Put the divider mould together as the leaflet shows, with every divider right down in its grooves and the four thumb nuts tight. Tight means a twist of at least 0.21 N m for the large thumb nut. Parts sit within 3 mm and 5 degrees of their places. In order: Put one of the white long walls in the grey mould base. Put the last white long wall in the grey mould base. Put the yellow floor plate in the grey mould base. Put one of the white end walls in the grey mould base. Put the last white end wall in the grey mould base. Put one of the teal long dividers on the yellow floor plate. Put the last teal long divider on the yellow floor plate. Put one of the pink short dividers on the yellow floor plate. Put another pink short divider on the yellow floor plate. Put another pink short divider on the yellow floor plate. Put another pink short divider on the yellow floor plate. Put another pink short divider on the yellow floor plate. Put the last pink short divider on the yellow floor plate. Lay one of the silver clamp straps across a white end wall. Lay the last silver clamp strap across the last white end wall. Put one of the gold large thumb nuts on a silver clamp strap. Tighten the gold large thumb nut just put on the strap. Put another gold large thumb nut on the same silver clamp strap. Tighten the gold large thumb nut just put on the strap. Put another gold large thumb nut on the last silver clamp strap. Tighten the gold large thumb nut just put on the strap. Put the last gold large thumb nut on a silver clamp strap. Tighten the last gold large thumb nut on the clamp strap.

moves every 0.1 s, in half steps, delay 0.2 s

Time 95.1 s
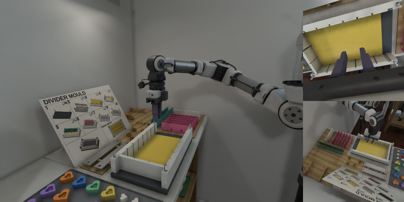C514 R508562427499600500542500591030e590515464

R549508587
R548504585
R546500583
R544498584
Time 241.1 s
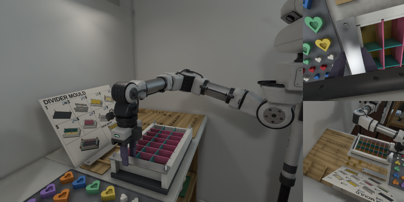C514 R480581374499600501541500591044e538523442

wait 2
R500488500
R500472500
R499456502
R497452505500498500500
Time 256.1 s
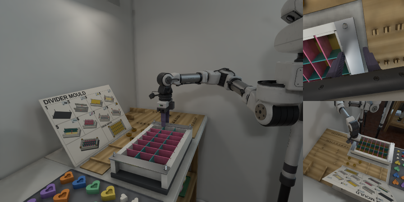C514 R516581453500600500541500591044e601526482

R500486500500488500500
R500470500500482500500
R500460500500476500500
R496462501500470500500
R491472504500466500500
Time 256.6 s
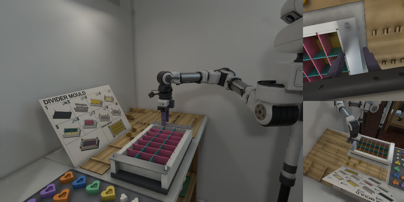C514 R516577453500600500532500595044e602524482

R484484510500464500500
R480494511500462500500
R476500510500460500500
R476502510500460500500
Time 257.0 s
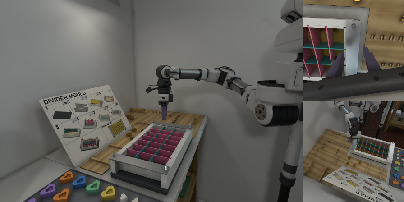C514 R514572455499600500508500600044e599524482

R476502510500460500500
R478502510500460500500
R478504510500460502500
R476504510500462502500
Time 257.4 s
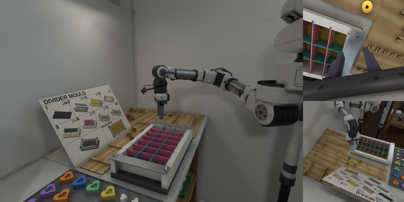C514 R509572457500600500479500598044e594526481

R478502510500462500500
R478500512502462500500
R478500512502460500500
R478500512500460500500
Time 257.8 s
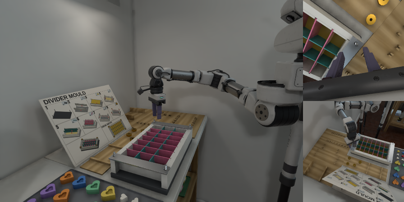C514 R504572459500600499453500588044e590528481

R476500512500460500500
R477500514500460500500
R477500514500462500500
R476500512500462502500
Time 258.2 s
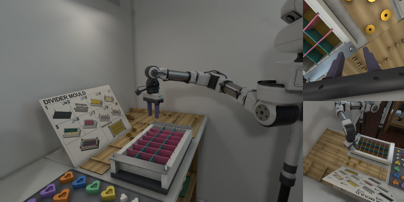C514 R499572461500600500427500569044e586530480

R478500510500460502500
R478502510500460500500
R476502510500462500500
R476502510500462500500
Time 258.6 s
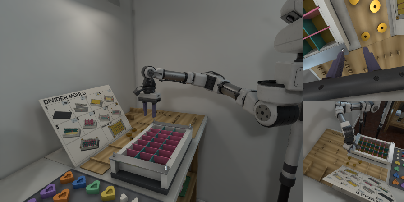C514 R495572463499600499413500549044e582531479

R476500510500460500500
R478500510500460500500
R478500512500460502500
R481502513500460502500
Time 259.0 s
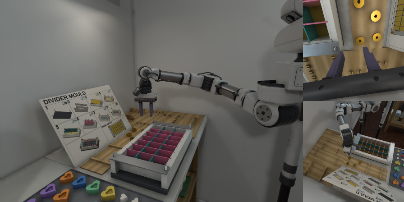C514 R489573466500600499402500519044e577531477

R486508510500462500500
R493514504502462500500
R496518501502460500500
R500520502500460500500
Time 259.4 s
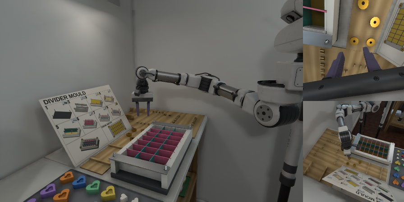C514 R486574467500600499400500491044e575533476

R500522500500460500500
R500522500500462500500
R500520500500462500500
R502520500500460500500
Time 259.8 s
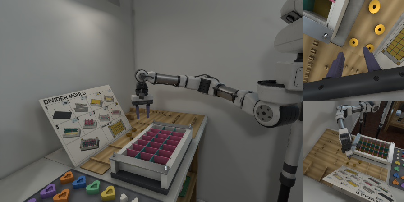C514 R486578468500600500406500466044e575535477

R502520501500460502500
R502520501500462500500
R500520500500462500500
R500520498500462500500
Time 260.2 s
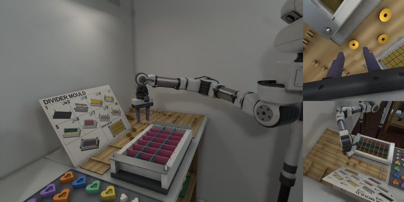C514 R486582468500600500419499441044e576538477

R500520498500464500500
R501516498500468500500e500518502
R500514498500472500500
R500514500500476500500
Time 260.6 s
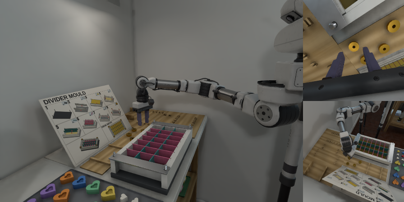C514 R487586467500600499437500422044e576540478

R498512500500480500500
R498510499500484500500
R498506499500490500500
R498504500500494500500
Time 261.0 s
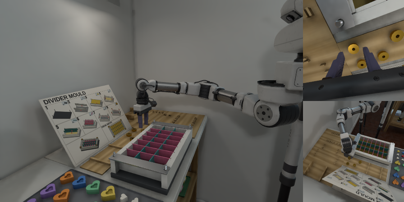C514 R486589467500600499451500413044e575542478

R500502500500496500500
R500502500
hold
hold
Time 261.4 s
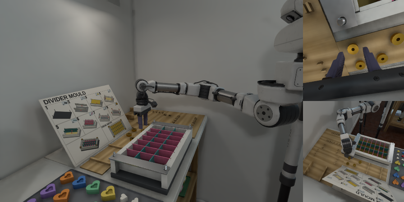C514 R486590467500600499455500411044e575542478

R500510500500500500503
R499522502500500500497
R499530502
R499528502500500500496
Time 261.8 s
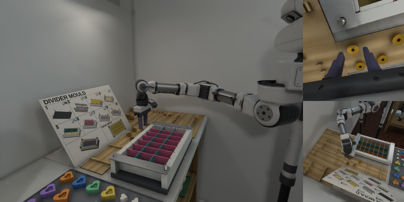C514 R486592467500600499455500411044e575544478

R500522502
R500514502
hold
R500502500
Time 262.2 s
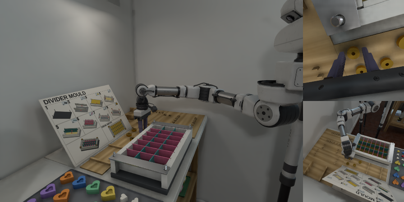C514 R486596468500600499455499411040e575546478

R500500500500500500460
hold
hold
hold
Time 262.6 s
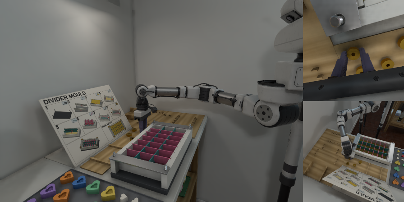C514 R486597468500600499455499411028e575546478

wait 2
R502492500500498500500
R502480501500496500500
R502466500500492500500
R502456500500490500500
R500444500500486500500
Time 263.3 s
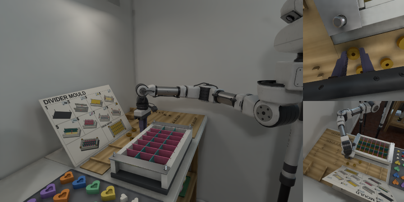C514 R486593468500600499458499409028e576544478

R499436502500486500500
R498432499500484500500
R499434496500484500500
R507446494500484500500
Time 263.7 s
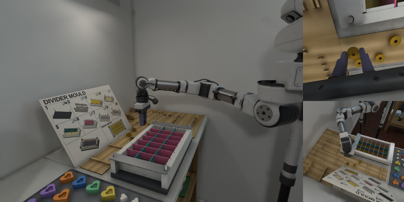C514 R486582468500600499466499406028e575538477

R516460492500484500500e513470501
R528476487500482500500e528468505
R536488481500480500500
R541498475500478500500
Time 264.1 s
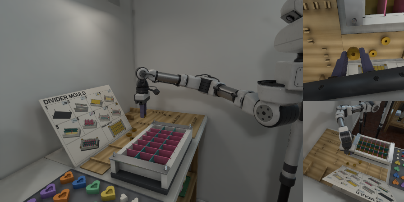C514 R489572466500600500479500402028e577531477

R539500474500478500500
R534500479500482498500
R529500483500486498500
R523502486500488500500
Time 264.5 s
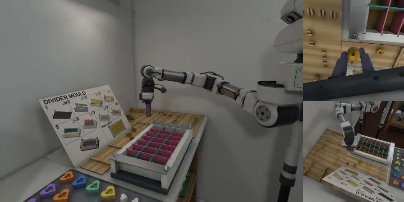C514 R496572462500600500492500400028e584531480

R518504489500492500500
R511506495
R506510499500498498500
R502508500
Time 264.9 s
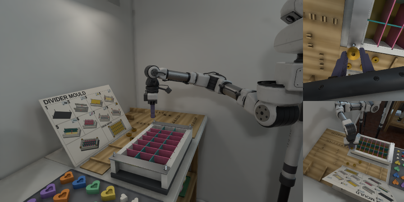C514 R501572459500600500499500400028e587531481

hold
hold
hold
R502502500
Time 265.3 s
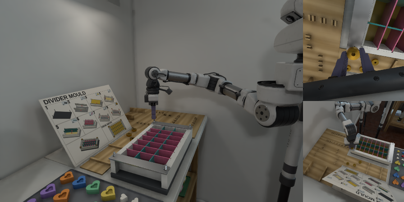C514 R501573459501600500500500400028e587532481

R504504501499500502500
R504506501
R502506500
R500506498
R502504500
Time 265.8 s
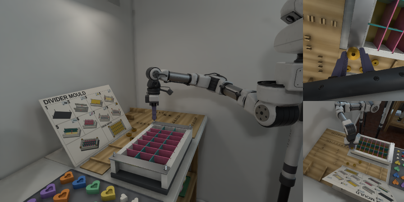C514 R502574459500600499500499400028e588533481

R502506500
R502506500
R500506500
R500504500
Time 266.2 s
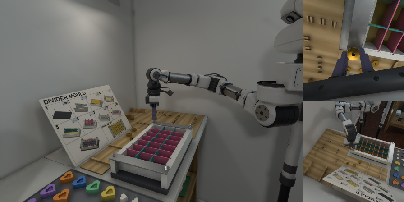C514 R502575459500600499500499400027e589533481

R500504500
R500504500
hold
hold
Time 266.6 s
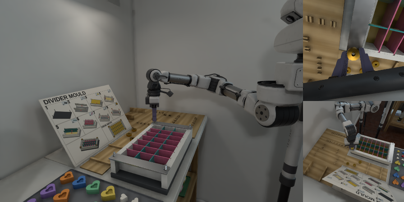C514 R502576459499600499500499400027e589534481

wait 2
R500500500
R498502500
R498502499
hold
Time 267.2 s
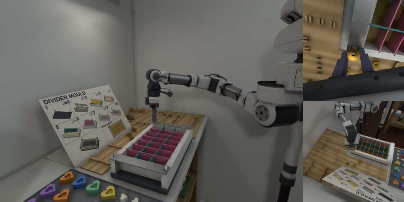C514 R502577459500600499500499400027e588534481

hold
R498502499500500500514
R498502499500500500509
hold
hold
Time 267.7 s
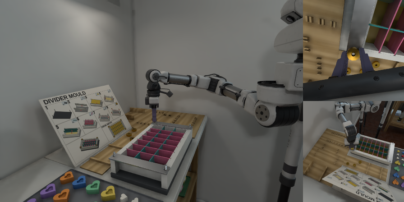C514 R502577459501600500500500400027e588534481

hold
hold
hold
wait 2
R500500502500502500500
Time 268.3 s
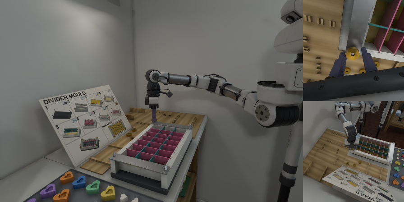C514 R502577459500600499500499400036e588534481

R500500502500506500500
R500500500500512500500
R500498500500514500500
R500498500500514500500
R500500502500512500500
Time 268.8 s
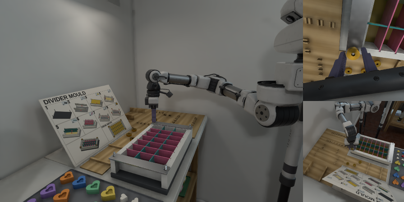C514 R502577459500600499493499400036e588534481

R500502502500510500500
R502502501500508500500
R502500500
hold
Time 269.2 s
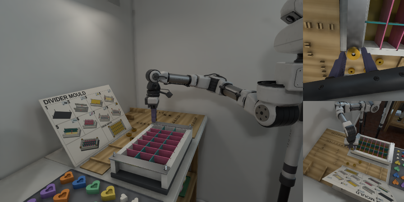C514 R502577459500600499486499401036e588534481

hold
hold
R500500500500500500494
hold
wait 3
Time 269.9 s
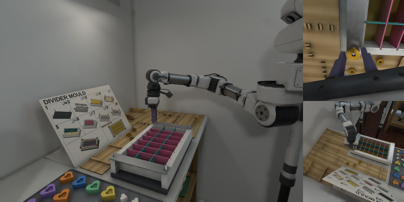C514 R502577459500600499485499401036e588533481

R500500500500500500494
hold
hold
hold
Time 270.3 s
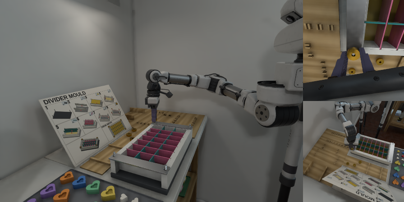C514 R502577459500600499485499401028e588533481

R500500500500500500494
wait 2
R500500500500516500500
R500500500500534500500
R500502500500554500500
R500502500500568500500
R500502500500578500500
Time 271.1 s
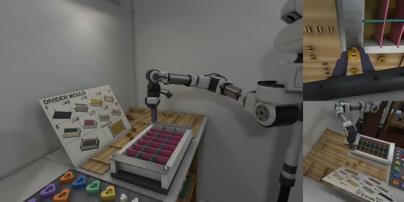C514 R502577459500600499470499405028e589533481

R500502500500582500500
R500502500500582500500
R500502500500582498500
R498502500500584498500
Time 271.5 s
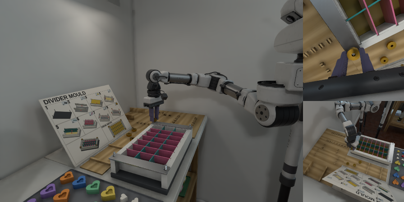C514 R502577459499600499424499435028e589530481

R498502500500584500500
R498502500500584500500
R498502500500582500500
R500502500500582500500
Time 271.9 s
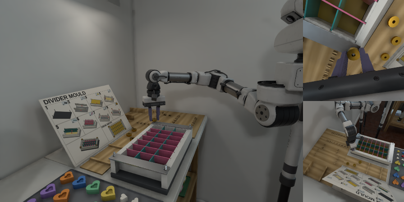C514 R502577459500600499401500488028e589527480

R500502500500584502500
R500502500500584500500
R500502500500584500500
R500502500500580500504
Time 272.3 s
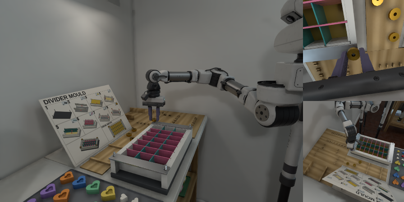C514 R501577459499600500411499546027e590523479

R500502500500576500500
R500500500500562500500
R500500500500546500500
R500500500500526500500
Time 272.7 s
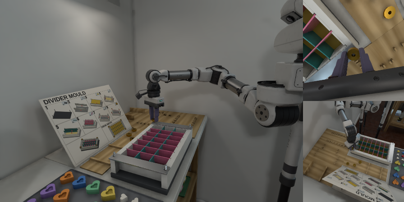C514 R501577459499600500449500586027e590520479

hold
hold
hold
hold
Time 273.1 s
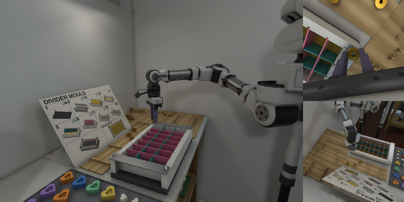C514 R501577459499600500463500593027e590519478

R500500500500514500500
R500500500500530500500
R500500500500550500500
R500500500500566500500
R500500500500582500500e500506502
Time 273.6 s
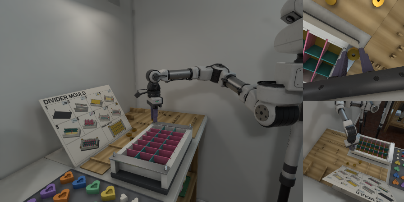C514 R501577459499600500477500597027e590518478

R500500498500594500500
R500502498500602500500
R500502498500604500500e499504502
R500502498498604500500
